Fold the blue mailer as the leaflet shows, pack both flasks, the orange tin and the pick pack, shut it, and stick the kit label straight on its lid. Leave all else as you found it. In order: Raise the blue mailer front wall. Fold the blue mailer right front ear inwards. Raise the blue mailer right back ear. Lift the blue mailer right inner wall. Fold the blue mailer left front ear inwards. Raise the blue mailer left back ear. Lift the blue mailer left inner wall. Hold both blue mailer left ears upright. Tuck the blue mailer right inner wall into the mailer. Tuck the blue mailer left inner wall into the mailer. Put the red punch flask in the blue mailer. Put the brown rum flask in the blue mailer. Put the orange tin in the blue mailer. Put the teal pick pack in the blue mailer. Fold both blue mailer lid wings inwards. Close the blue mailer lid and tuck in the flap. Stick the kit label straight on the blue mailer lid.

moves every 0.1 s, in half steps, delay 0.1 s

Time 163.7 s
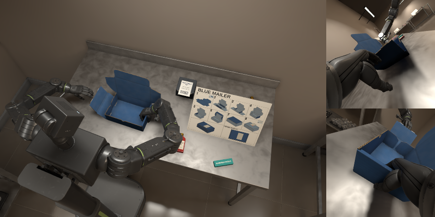C560 R475861432493598480406500534018t512524605i517553605m503557605r490552602l476554592e513792368 L382849466556583492418556510069t513500604i518420605m503418605r489419602l477420590e314796414

L580498478499516502500t500501500
L580476480500516500500
L576464479500516500500
L575458481500514500500e520494522
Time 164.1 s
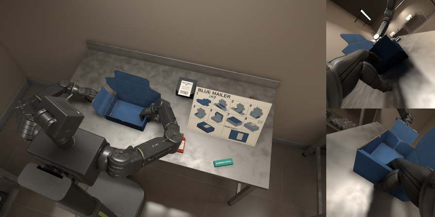C560 R475861432493598480406500534018t512524605i517553605m503557605r490552602l476554592e513792368 L395848462554583487419556517069t512502604i518420605m503420605r489420602l477420590e319798417

L576464479500514500500e525494524
L580476478500516500500
L583490477500516500500
L581508476500512500500
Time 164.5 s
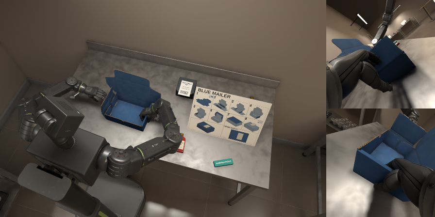C560 R475861432492598480406499534018t512524605i517553605m503557605r490552602l476554592e513792368 L407842458553583482421556524068t512502604i518422605m503420605r489420602l477420590e325798421

L575524476i500498500
L563534478500504500500
L549536484
L529528489i500501500m500498501
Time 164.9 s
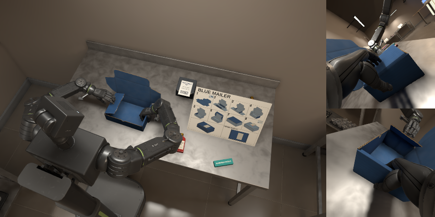C560 R475861432493598481406500534018t512524605i517553605m503557605r490552602l476554592e513792368 L419846454552583480422556528069t512502604i518420605m503421605r489420602l477420590e332802422

L515516495i500501500
hold
hold
Lm500501500
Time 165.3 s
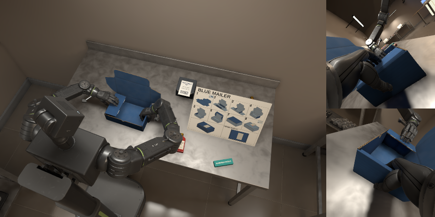C560 R475861432493598481406500534018t512524605i517553605m503557605r490552602l476554592e513792368 L421848453552583479422556528069t512502604i518420605m503419605r489420602l477420590e333803421

hold
L508500501501500503500t500494500m500499500r500504500l500504502
L515498499504498506500
L520500497505500510500t500494500r500505500l500504502
L516508497504502518500t500494500r500505500l500505501
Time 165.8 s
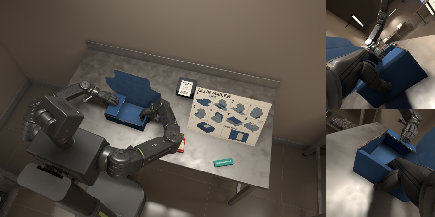C560 R475861432493598481406500534018t512524605i517553605m503557605r490552602l476554592e513792368 L423848453550584481421554529064t513496604i518420605m503418605r489424602l477424591e334802422

L510516497500504523500t500494500r500499500l500505500
L507520498499504525500t500491500i500504500m500502500r501500500l500497499e513482522
L506524496497506526500e517484523
L506526496495506526500t501492500i500504500m500503500r500502500l499495499e522486521
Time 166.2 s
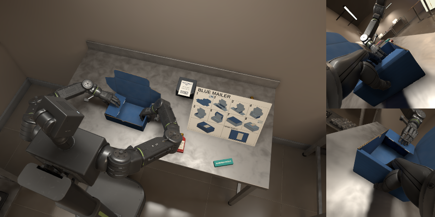C560 R475861432493598480406500534018t512524605i517553605m503557605r490552602l476554592e513792368 L423850453538590480415543531059t512493604i518422605m503420605r490425602l477426592e335799425

L507528494493508525500
L505526493491508524500r500502500
L505526493491506524500r500503500
L502524494491504524500r500501500
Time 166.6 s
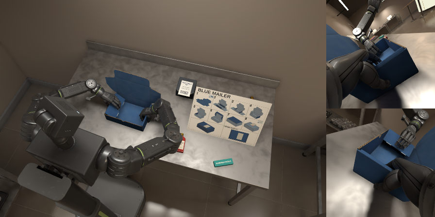C560 R475861432493598480406500534018t512524605i517553605m503557605r490552602l476554592e513792368 L423854452524594475411532533055t512491604i518425605m503422605r489426602l476424592e340798428

L501522496494504523500
L498518499497504520500t501491500i500504500m500503500r500502500
L498514499498502518500t501491500m500504500r500502500l501503500
L498510499500502517500t501490499i500505500m500504500l501504500
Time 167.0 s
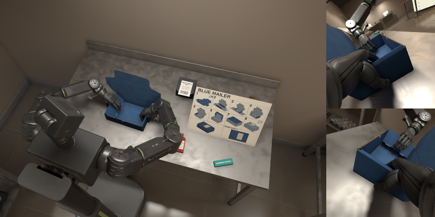C560 R475861432493598481406500534018t512524605i517553605m503557605r490552602l476554592e513792368 L422857451512595472408522534049t512487604i518427605m503424605r489426602l477425592e343797430

L498510499500500517500t501489499i500506500m500504500r500502500l500504500
L499510502503500516500t501489498i500507500m500504499r500503500l500503500
L499508502503500514500t502488498i500508500m500505500l500503500
L499508502505500515500t502487498i500508500m500505500r500502500l500503500
